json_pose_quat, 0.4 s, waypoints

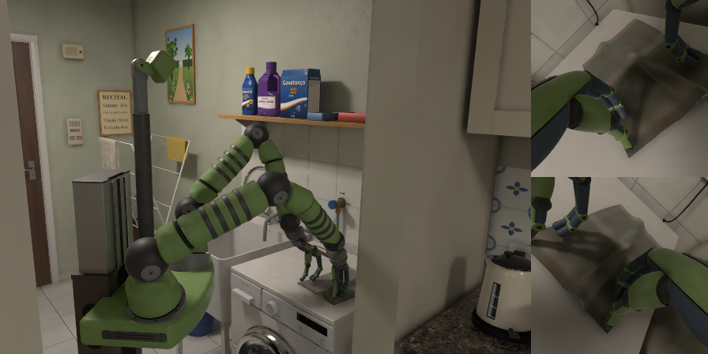R 630 175 28, -7 -11 -99, 53 84 -13, 32, tips 15 17 147, 23 64 144, 6 64 144. L 523 311 28, -11 -6 -99, -88 -46 13, 32, tips 15 -18 147, 23 -64 144, 6 -65 144. Camera 456 -1260 750, -7 98 -19, 100 7 1
{"right": {"position": [0.630, 0.175, 0.028], "rotation": [0.017, -0.277, -0.959, 0.061], "gripper": 0.032, "thumb": [0.015, 0.017, 0.147], "index": [0.023, 0.064, 0.144], "middle": [0.006, 0.064, 0.144]}, "left": {"position": [0.523, 0.311, 0.028], "rotation": [0.054, 0.855, -0.516, -0.034], "gripper": 0.032, "thumb": [0.015, -0.018, 0.147], "index": [0.023, -0.064, 0.144], "middle": [0.006, -0.065, 0.144]}}

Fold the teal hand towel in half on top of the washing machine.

{"right": {"position": [0.630, 0.174, 0.018]}, "left": {"position": [0.523, 0.311, 0.019], "rotation": [0.054, 0.855, -0.516, -0.033], "index": [0.023, -0.065, 0.144], "middle": [0.007, -0.064, 0.144]}}
